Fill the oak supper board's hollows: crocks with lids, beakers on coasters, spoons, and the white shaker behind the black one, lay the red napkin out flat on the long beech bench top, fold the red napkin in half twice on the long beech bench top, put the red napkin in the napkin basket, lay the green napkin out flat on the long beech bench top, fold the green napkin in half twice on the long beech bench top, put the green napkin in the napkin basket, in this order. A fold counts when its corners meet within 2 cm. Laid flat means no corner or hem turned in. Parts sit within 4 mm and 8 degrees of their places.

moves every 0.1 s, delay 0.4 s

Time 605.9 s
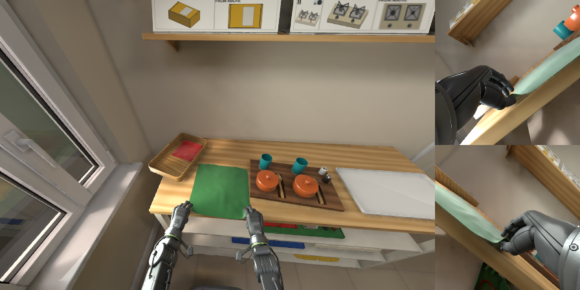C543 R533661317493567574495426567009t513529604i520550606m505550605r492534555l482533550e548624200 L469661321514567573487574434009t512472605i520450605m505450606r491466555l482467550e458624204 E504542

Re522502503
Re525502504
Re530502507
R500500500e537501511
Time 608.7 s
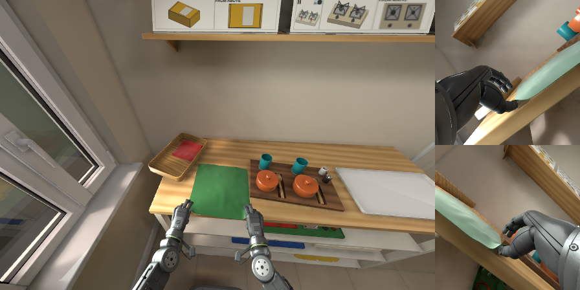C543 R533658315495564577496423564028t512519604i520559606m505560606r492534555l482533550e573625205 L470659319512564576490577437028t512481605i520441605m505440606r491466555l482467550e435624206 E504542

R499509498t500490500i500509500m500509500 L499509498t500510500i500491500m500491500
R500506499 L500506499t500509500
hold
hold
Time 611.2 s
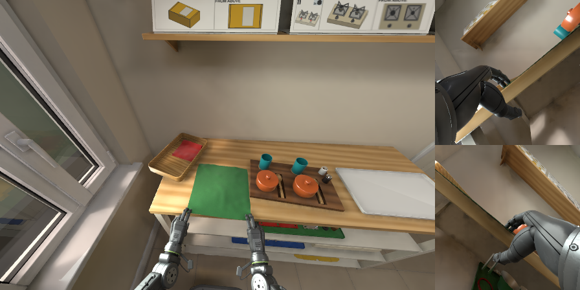C543 R535670309496559581497419558056t512506604i520575606m505574606r492534555l482533550e577625209 L468670314513557581491582444057t512496605i520426605m505426606r491466555l482467550e427623212 E504542

R497459534504487505500i500496500m500495500 L502486501
R497465543504484506500t500506500i500494500m500493500l500500499 L502489501
R498473548503483507500t500509500i500490500m500490500
R498480551500482507500t500506500i500488500m500493500 L500496500
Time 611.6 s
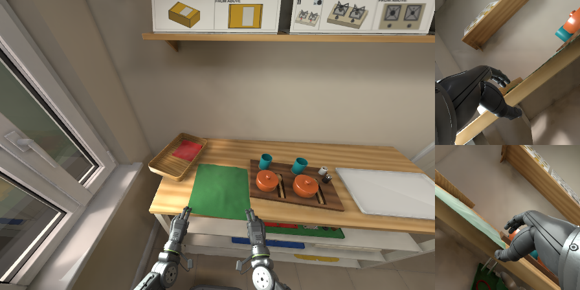C543 R534658313493562579496421561045t513511605i520570606m505569605r492533556l482533551e578624206 L468666314513557581491582444057t512496605i520426605m505426606r491466555l482467550e428623210 E504542

R501487554496483506500t500509500i500488500m500494500
R502493556492485504500t500505500i500494500m500493500
R504498558488488502500t500509500i500494500m500495500
R504503557485491500500t500504500i500495500m500495500
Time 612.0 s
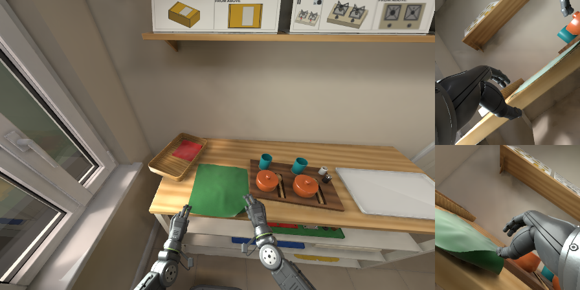C543 R532648327475558578492419558027t513519605i520559606m505559605r492533556l482533550e584624218 L469663314512557581491582443057t512496605i520426605m505426606r491466555l482467550e428622208 E504542

R503509554482493498500t500505500m500495500
R502515551478496496500t500504499i499497499m500497499r500500499e442508545
R500519547475499494500t500510497i499494498m500495498r500500498l500500499e459498552
R499519544474501493500t500502499i500499499m500499499r500501500l500500501e473491556
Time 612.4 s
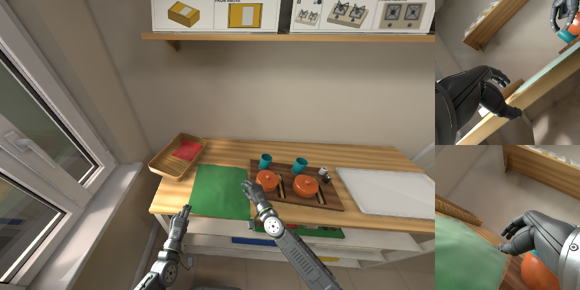C543 R531647345463564567485425564011t513528605i520550606m505552605r492533556l482533550e581626233 L468663314512557581491582443057t512496605i520426605m505426606r491466555l482467550e428622208 E504542

R498517539474503491500t500505498i500498499m500497499r500500499l500500499e482486555
R498515535475504490500t501507498i499497499m500496499r500500498l501500498e489482554
R498512531476505488500t501509497i499495499e492479552
R498509527477505488500i499496499m500497499r500500498l501500498e493477550
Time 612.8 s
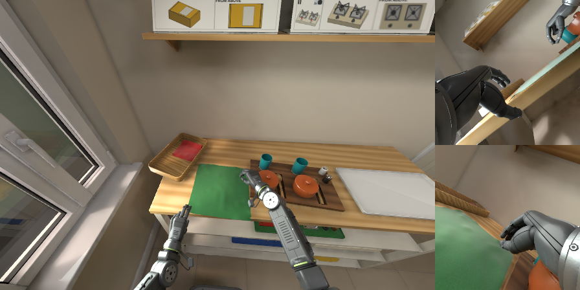C543 R532653360464580548478442579000t513534603i519545604m505547604r492534555l482533549e567627248 L469663314512557581491582443057t512496605i520426605m505426606r491466555l482467550e429622208 E504542

R499505522479506487500t499493502i501503501m500503502r500500502l500500502e494476545
R500501518482506487500r500500502l500500502e496476540
R501498513486505489500e498478532
R502497508489504492500r500500501l500500501e499482524
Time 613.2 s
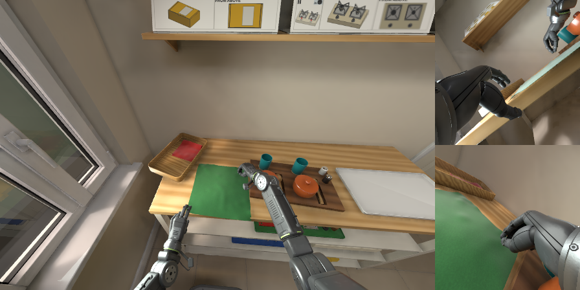C543 R531658369475593527476467592000t513538602i519544605m505545603r492534553l483533547e563621264 L469663314512557581491582443057t512496605i520426605m505426606r491466555l482467550e428622208 E504542

R502497504493503495500
hold
hold
hold
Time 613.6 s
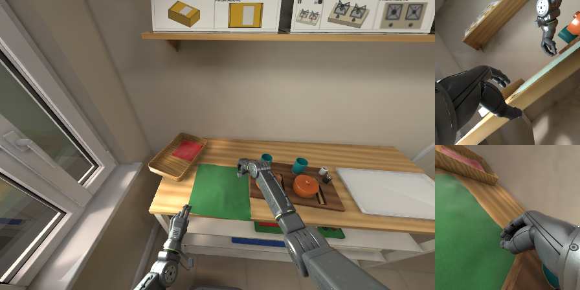C543 R531658374488599511479486597004t512531604i520547605m505548605r492534555l482533549e562614275 L469663314512557581491582443057t512496605i520426605m505426606r491466555l482467550e428622207 E504542

hold
hold
hold
hold
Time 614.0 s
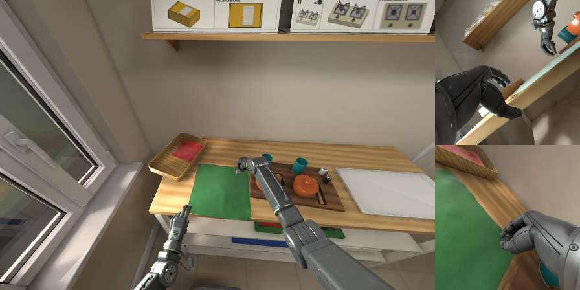C543 R531658374490599508480490597004t512531604i520547605m505548605r492534555l482533550e562613277 L469663314512557581491582443057t512496605i520426605m505426606r491466555l482467550e428622207 E504542

R501499498
hold
hold
R500499499
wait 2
R500502499
R500506499
R500509500
R501509500
R501508500
R501506499
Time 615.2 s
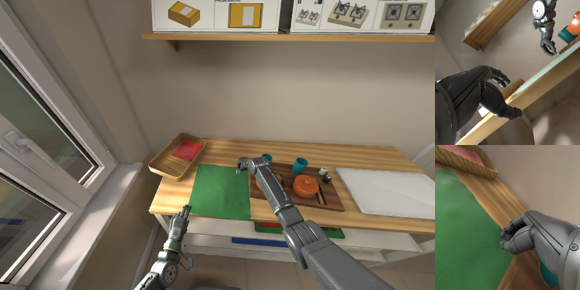C543 R531658374490599508480490597004t512531604i520548605m505548605r492534555l482533550e562613276 L469663314512557581491582443057t512496605i520426605m505426606r491466555l482467550e428622208 E504542

R500504499
hold
hold
hold
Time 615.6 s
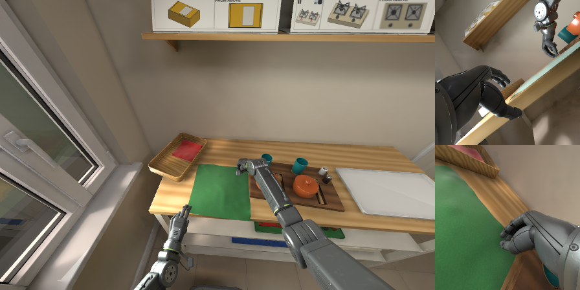C543 R531661374490599508480490597004t512531604i520548605m505548605r492534555l482533550e561613277 L469663314512557581491582443057t512496605i520426605m505426606r491466555l482467550e428622207 E504542

hold
hold
R500500499
R500501499
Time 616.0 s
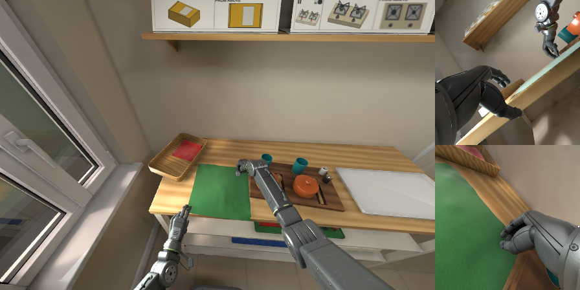C543 R531663374490599508480490597004t512531604i520548605m505548605r492534555l482533550e561613277 L469663314512557581491582443057t512496605i520426605m505426606r491466555l482467550e428622208 E504542

R500502499
hold
R500502499
Rt501500501
R500501500
R500501501
R500502503
R500501504t501499500
R500501504
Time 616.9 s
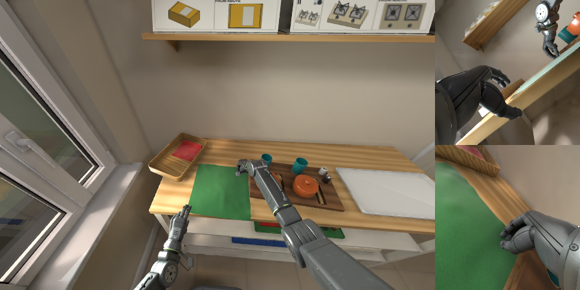C543 R531663375490599508480490597004t512531604i520548605m505548605r492534555l482533550e561613277 L469663314512557581491582443057t512496605i520426605m505426606r491466555l482467550e428622208 E504542

R500501505
R500500504t500499500
R500500504
R500501503
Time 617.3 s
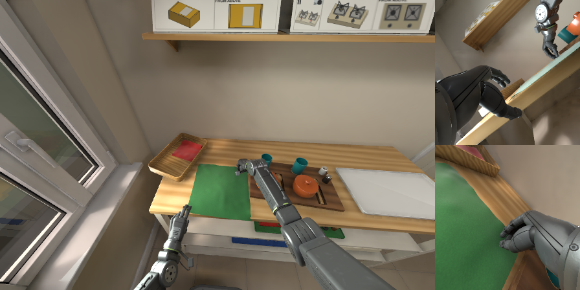C543 R531663376490599508480490598004t513531605i520548605m505548605r492534555l482533550e560612279 L469663314512557581491582443057t512496605i520426605m505426606r491466555l482467550e428622208 E504542

R500500503t499500500
hold
hold
hold
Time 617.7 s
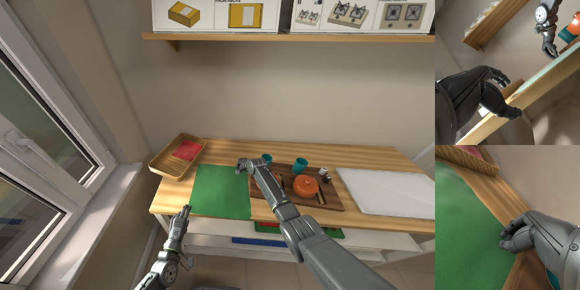C543 R531663377490599508480490598005t513530605i520548605m505548605r492534555l482533550e560610280 L469663314512557581491582443057t512496605i520426605m505426606r491466555l482467550e428622208 E504542

hold
R500494498t499501500
R500487495501500500500t499498500i500503500m500503500
R500480484504501500500e518515481
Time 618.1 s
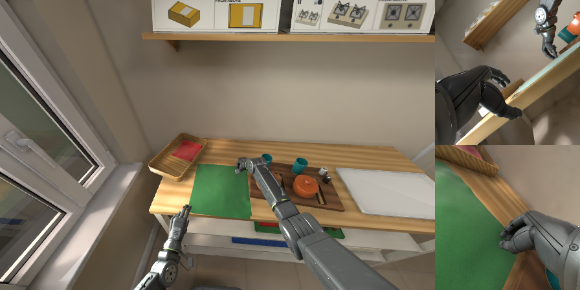C543 R531662378490599508480490597005t513530605i520548605m505548605r492534555l482533550e559610280 L469663314512557581491582443057t512496605i520426605m505426606r491466555l482467550e428622208 E504542

R501477469508501500500t500498500e531522467
R500479455511501500500t500496500i500504500m500504500e538527453
R499482446513501501500t500498500i500502500m500502500e535528444
R498484441514501501500t500494500i500506500m500505500
R499485440515501501500t500498500i500502500m500502500
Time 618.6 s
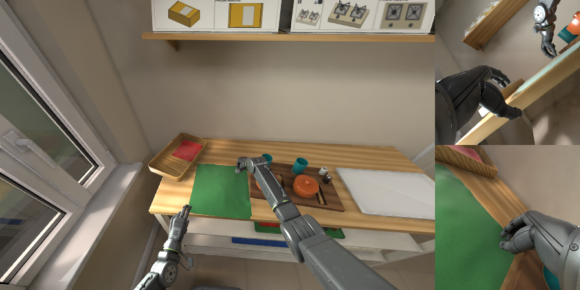C543 R531659375491599510481488597009t512529605i520550605m505550605r492534555l482533550e564613275 L469663313512557581491582443057t512496605i520426605m505426606r491466555l482467550e428622207 E504542

R500488440516501501500t500493500i500507500m500507500
R501493439517502501500t501498500i500502500m500502500
R502499440518503501500t501493500i500506500m500506500
R502505441519504501500t500498500i500501500m500501500
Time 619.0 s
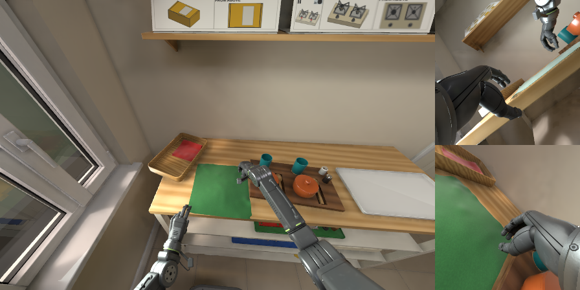C543 R531653361490597524482475595017t512524605i520555605m505554605r492534555l482533550e573622258 L469663314512557581491582443057t512496605i520426605m505426606r491466555l482467550e428622208 E504542

R503510442520504501500t500493500i500506500m500506500
R503513443521505501500t500498500i500501500m500502500
R503515444522505500500t500494500i500506500m500507500
R503516446521505500500t500499500i500502500m500501500
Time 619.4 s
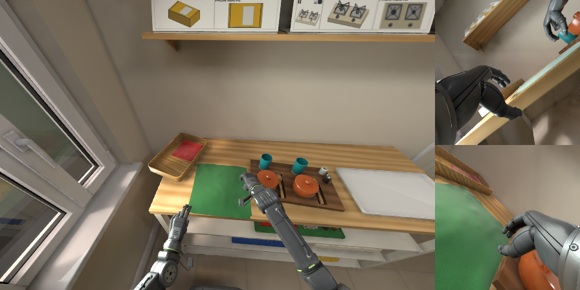C543 R532651343490590541485458589028t513519605i520560605m505560605r492534555l482533550e575628235 L469663314512557581491582443057t512496605i520426605m505426606r491466555l482467550e428622208 E504542

R502519450520505500500t500494500i500507500m500506500
R501521455518504500500t500491500i500509500m500508500e428480456
R501517468513504500500e454485474 L500500500
R501510481508503500500e484492487
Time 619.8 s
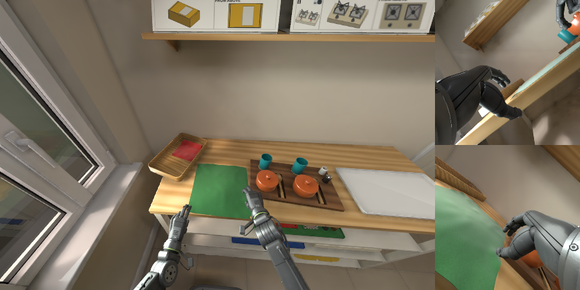C543 R533654327491579561490438578038t513514605i520564605m505565606r492534555l482533550e561628209 L469663314512557581491582443057t512496605i520426605m505426606r491466555l482467550e428622208 E504542

Rt500494500e506499495
Re516502499
Re519502500
R500501499e520502501
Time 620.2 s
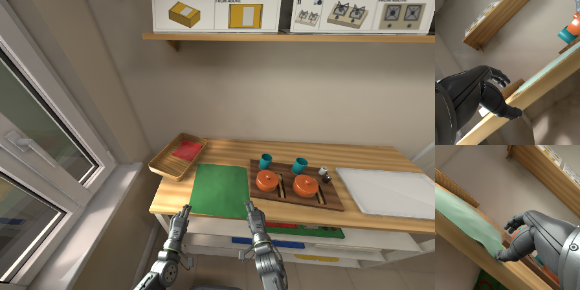C543 R534659315493566574493425566052t512508605i520573605m505572606r492534555l482533550e546623198 L469663314512557581492582443057t512496605i520426605m505426606r491466555l482467550e429622208 E504542

Re521502502
Re523502503
Re525502504
Re527502505
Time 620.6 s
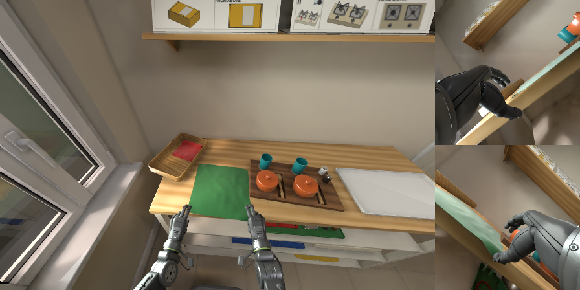C543 R535659314494565576495424565056t512505605i520574605m505573606r492534555l482533550e551623197 L469663314512557581491582443057t512496605i520426605m505426606r491466555l482467550e428622208 E504542

R500501499500500500500m500501500e530502506
R500503496502500500500e530501506
R501506492504501500500e528500506
R501506492504501500500e520499504
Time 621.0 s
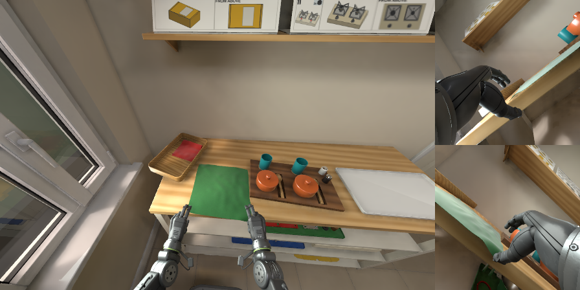C543 R534659314494565576495424564056t512505605i520574605m505573606r492534555l482533550e558624198 L469663314512557581491582443057t512496605i520426605m505426606r491466555l482467550e428622208 E504542

Re512499503
hold
hold
hold
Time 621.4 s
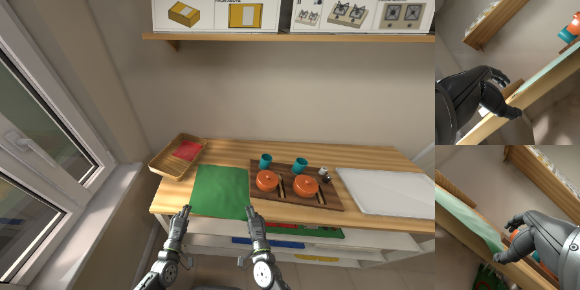C543 R534660313494563578495422563057t512505605i520574605m505574605r492534555l482533550e566624200 L469663314512557581491582443057t512496605i520426605m505426606r491466555l482467550e428622208 E504542

hold
hold
hold
hold
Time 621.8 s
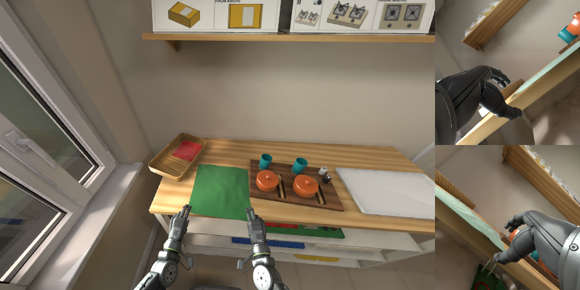C543 R535661312494562579495421561057t512505605i520574605m505574605r492534555l482533550e568624201 L469663314512557581491582443057t512496605i520426605m505426606r491466555l482467550e428622208 E504542

hold
R500493501499499500500t500501500i500499500m500499500
R500485502497499500500t500506500i499497500m500497499r500500499l500500499
R497476509492498500500t500504500i500496500m500496500r499500500l500501500
R494471513489497500500t500505500i500497500m500497500
R495476512t500501500r500500501l500500501
Rt500505500i500497500m500497500r500501500l500499500
R500494502498499500500t500499500i500499500m500499500
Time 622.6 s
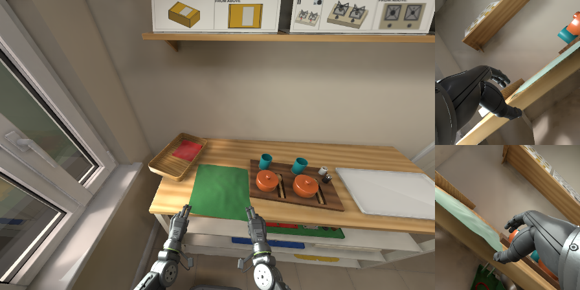C543 R534658313494564576495423564050t513508605i520571605m505571605r492533555l482533549e564624198 L469663314512557581491582443057t512496605i520426605m505426606r491466555l482467550e428622208 E504542

R501498501499500500500i500501500e495500500
Ri500501500m500501500
Ri500501500r500499500
hold
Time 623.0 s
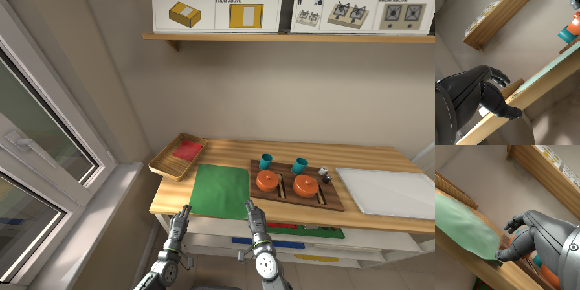C543 R533652315492570571493428569044t513511605i520568605m505569605r491534555l482532550e550623197 L469663314512557581492582443057t512496605i520426605m505426606r491466555l482467550e429622208 E504542

Re504501500
Re504501500
Re505501500
Re506501500
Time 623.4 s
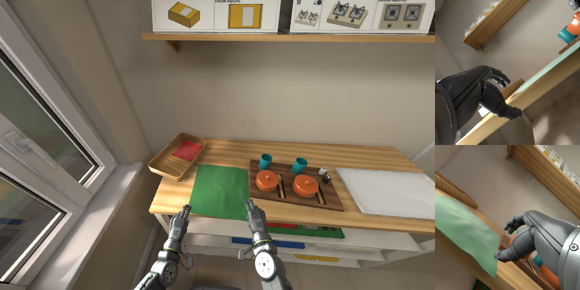C543 R533652316492570571493429570048t512509605i520569605m505569605r491534555l482532550e549623197 L469663314512557581491582443057t512496605i520426605m505426606r491466555l482467550e428622208 E504542

Re507501500
R499500502499500500500t500502500i500497500m500497500e515504504
R493497516494498500500t500503500i500499500m500498500e540511522
R487493532488497500500t501509499i500496499m500496499r500501499l500501499e573517551
R484489547482498499500t500504500i500496500m500496500r500501500l500501500e584519579
R489484560479503497500t500504500i500495500m500495500r500500501e581515601
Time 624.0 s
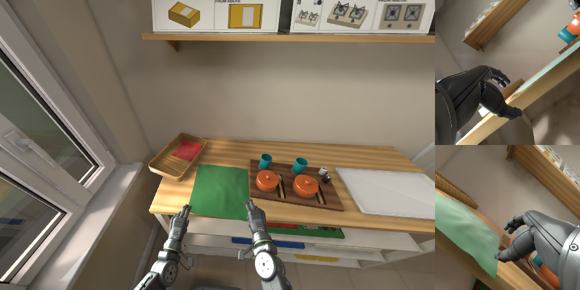C543 R533652316492570571493429570048t512509605i520569605m505569605r491533555l482532550e549623197 L469663314512557581491582443057t512496605i520426605m505426606r491466555l482467550e428622208 E504542

R496481566481506496500t500503500i500495500m500496500e563506608
R491485561481502497500t500504500i500495500m500495500
R484490556481497498500t500504500i500495500m500495500
R479493552481494498500t500504500i500496500m500496500
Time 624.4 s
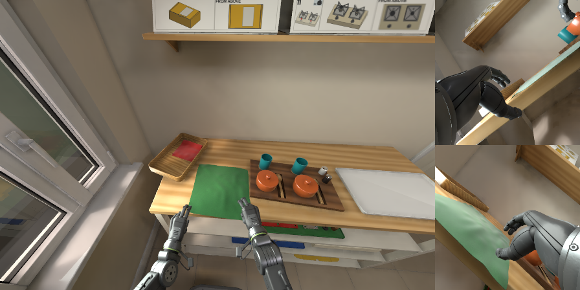C543 R525653323485579559484439578037t513515604i520565605m505564605r492534555l482533549e567628215 L469663314512557581491582443057t512496605i520426605m505426606r491466555l482467550e429622209 E504542

R476498550482493498500t500504500i500495500m500495500
R474504550483493497500t500504500i500496500m500495500e485478574
R473508549484493497500t500504500i500496500m500495500e479474570
R472509549485493497500t500504500i500495500m500495500e473470566
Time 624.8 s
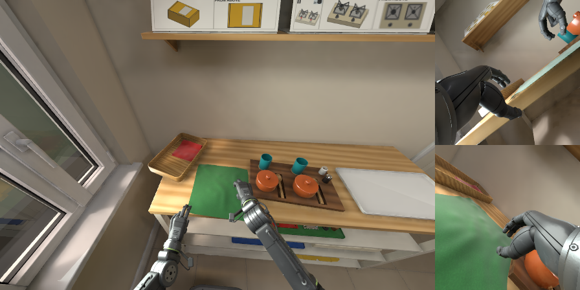C543 R522649341490590543486456589027t513519605i520559605m505558605r492534556l482533550e573627243 L469663314512557581491582443057t512496605i520426605m505426606r491466555l482467550e428622208 E504542

R471509549486494497500t500504500i500495500m500495500e466466563
R471511548487494497500t499505500i500495500m500496500
R474515545490495498500t499505500
R479520539t500503499m500498499r500500499
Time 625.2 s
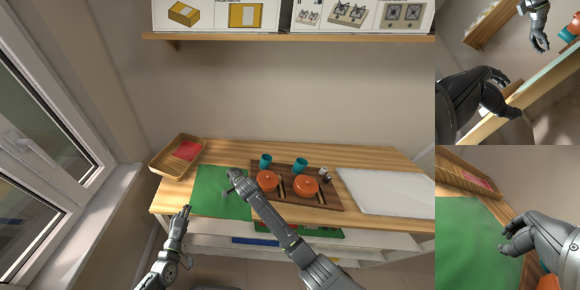C543 R514651356491596525478474594017t513524605i520553605m505553605r492534556l482533550e567620266 L469663314512557581491582443057t512496605i520426605m505426606r491466555l482467550e428622208 E504542

R486521528497498500500t501508497i499496498m500496498r500500498l501500499e467467532
R492520516t500501500i499500500m500500501r500500499l501500500e478474522
R497513508i500501501m500501501r500500501e488484513
Rm500502501r500500501e494492506
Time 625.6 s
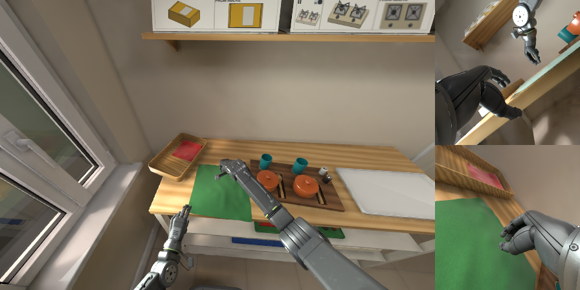C543 R506656371494599511472488595006t512529605i520548605m505548605r492534556l482533550e554608282 L469663314512557581491582443057t512496605i520426605m505426606r491466555l482467550e428622207 E504542

R500502500
hold
hold
hold
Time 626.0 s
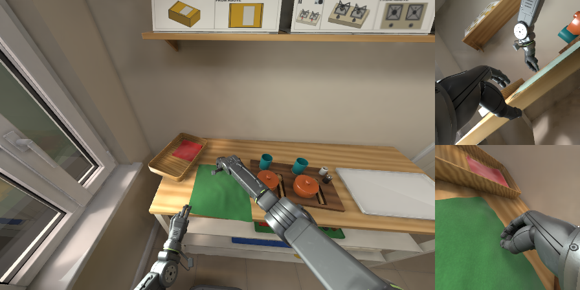C543 R503662377494599509471489595004t513531604i520548606m505547605r492534555l482533550e549602287 L469663314512557581491582443057t512496605i520426605m505426606r491466555l482467550e429622207 E504542

hold
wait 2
R501499498
hold
hold
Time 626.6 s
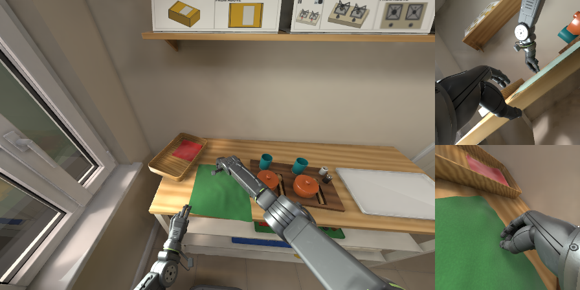C543 R503662377493599509471489595005t512531604i520548606m505548605r492534555l482533550e549602288 L469663314512557581491582443057t512496605i520426605m505426606r491466555l482467550e428622207 E504542

hold
hold
R500500499
R500501499
R500501499
R500502499
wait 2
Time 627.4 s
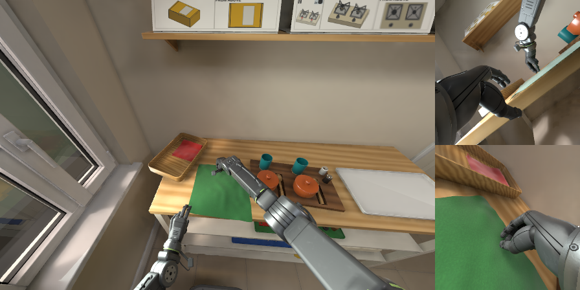C543 R503662377493599509471489595004t512531604i520548606m505548605r492534555l482533550e549602287 L469663314512557581491582443057t512496605i520426605m505426606r491466555l482467550e428622207 E504542

R500501500
hold
R500500502
R500500503t501499501
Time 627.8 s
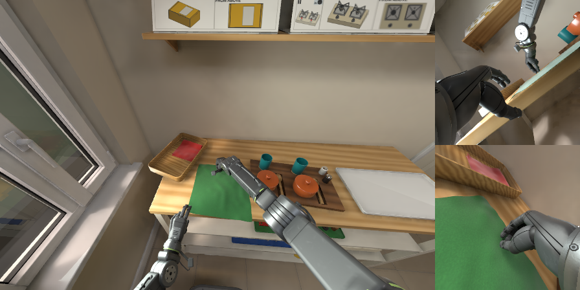C543 R502662377493599509471489595004t512531604i520548606m505548605r492534555l482533550e548601288 L469663314512557581491582443057t512496605i520426605m505426606r491466555l482467550e428622208 E504542

R499500504
R499500505
R499501505
R499501504t501500500
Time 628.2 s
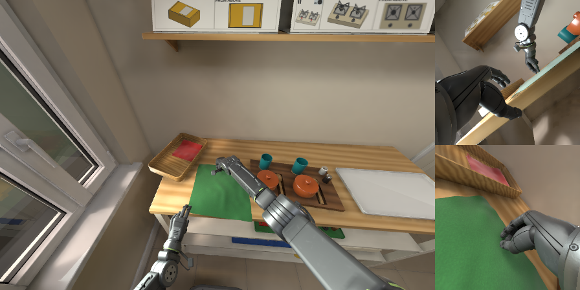C543 R502662377493599509471489595004t512531604i520548606m505548605r492534555l482533550e547601288 L469663314512557581491582443057t512496605i520426605m505426606r491466555l482467550e428622208 E504542

R499500503
R500500503t501500499
R500500502t500500499
hold
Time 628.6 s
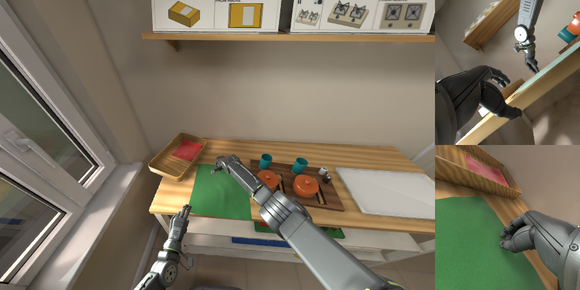C543 R502662379493599509471489595005t513530605i520548606m505548605r492534555l482533550e545598290 L469663314512557581491582443057t512496605i520426605m505426606r491466555l482467550e428622208 E504542

hold
hold
Rt499501500
hold
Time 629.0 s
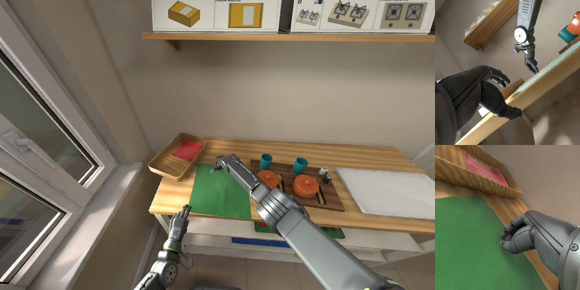C543 R501662380493599509471489595005t513530604i520548606m505548605r492534555l482533550e543597290 L469663314512557581491582443057t512496605i520426605m505426606r491466555l482467550e429622208 E504542

hold
R501497499
R501495499
R501491499
R501488498e511500501
R500485498e514499503
R501483498e516497504
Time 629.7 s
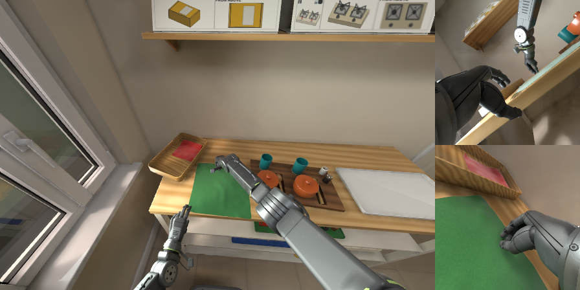C543 R501662380493599509471489595004t512531604i520548606m505548605r492534555l482533550e543597290 L469663314512557581491582443057t512496605i520426605m505426606r491466555l482467550e428622207 E504542

R501487498e512497503
Re507498502
hold
hold
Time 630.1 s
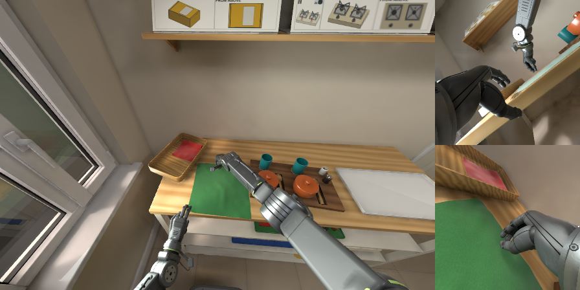C543 R501658380494599510471489595004t512531604i520548606m505548605r492534555l482533550e547597291 L469663314512557581491582443057t512496605i520426605m505426606r491466555l482467550e428622207 E504542

hold
R503495494t500499500
R506490487t500498500i500501499m500501500 L501500500t500501500i500499500m500499500
R510483478
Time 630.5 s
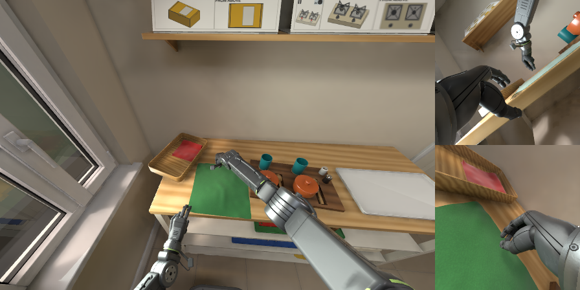C543 R502656380493599509471489595004t512531604i520548606m505548605r492534555l482533550e549597291 L469663314512557581491582443057t512496605i520426605m505426606r491466555l482467550e428622208 E504542

R514478469t500497500i500503500m500503500 L502499501i500499500m500499500
R519479460503502501500t500497500i500503500m500503500 L502499501i500499500
R522483454507504502500t500497500i500503500m500503500 Lt500501500i500499500m500498500
R525488450511505502500t500496500i500504500m500504500e551528459 L501500501i500499500
R526491448513506503500 L501500501t500502500i500498500
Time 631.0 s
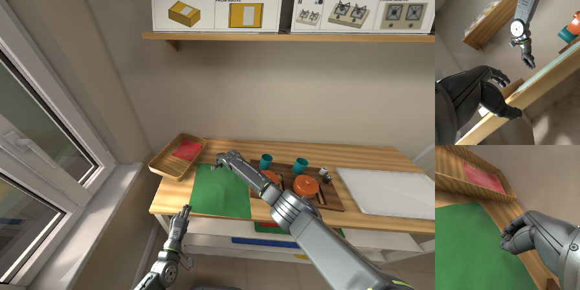C543 R503653376494599510471489595007t512529604i520549605m505549605r492534555l482533550e558601288 L469663314513557581491582443059t512496605i520425605m505425606r491466555l482467550e429622208 E504542

R527494447514506503500t500495500i500505500m500505500 L501500502t500501500i500499500
R527496446515506504500t500497500i500503500m500503500 Lt500501500i500499500m500499500
R527498446516506503500t500494500i500506500m500506500 L501500501
R526499445517505503500t501497500i500503500m500503500 L500500501t500501500i500499500m500499500
